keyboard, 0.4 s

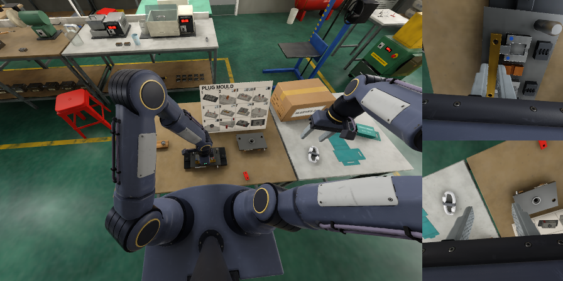R 396 469 288, 0 100 0, -98 0 18, 58. L -34 722 290, 0 100 0, -9 0 100, 13. Base. Camera 786, 0 86 50, 100 0 0

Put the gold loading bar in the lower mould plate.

L> d1 f3 w1 x5
